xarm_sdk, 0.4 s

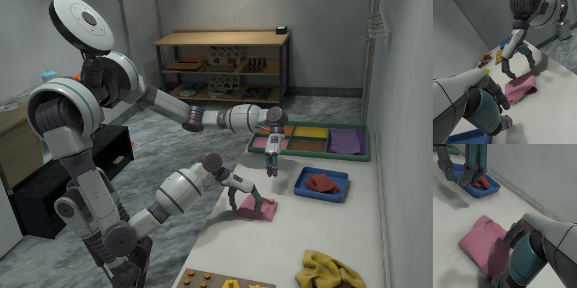R 619 17 43, 5 0 -100, 100 -5 5, 71, tips 21 12 153, 30 104 155, 6 104 155. L 714 216 98, 0 -18 -98, -3 98 -18, 14, tips 21 -41 153, 30 -75 154, 6 -75 155. Base. Camera 842 -1306 1024, -21 87 -45, 98 20 -7
right.set_servo_cartesian([619.3, 16.7, 43.4, 176.9, -0.1, 87.2])
right.set_gripper_position(509)
right.move_thumb(21.2, 12.2, 153.4)
right.move_index(29.7, 103.8, 154.8)
right.move_middle(6.1, 103.9, 154.6)
left.set_servo_cartesian([713.9, 215.8, 98.3, -169.8, -0.1, -178.1])
left.set_gripper_position(101)
left.move_thumb(21.0, -40.7, 153.5)
left.move_index(29.5, -74.9, 154.5)
left.move_middle(5.8, -75.5, 154.8)
base.move(0.0, 0.0, 0.0)

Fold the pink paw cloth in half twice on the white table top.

right.set_servo_cartesian([623.8, 16.8, 39.4, 176.9, -0.1, 87.2])
right.set_gripper_position(513)
right.move_thumb(21.5, 11.9, 153.4)
right.move_index(29.6, 104.0, 154.8)
right.move_middle(6.0, 104.1, 154.5)
left.set_gripper_position(100)
left.move_thumb(21.1, -40.7, 153.5)
left.move_index(29.5, -74.8, 154.5)
base.move(0.1, -0.2, 0.0)
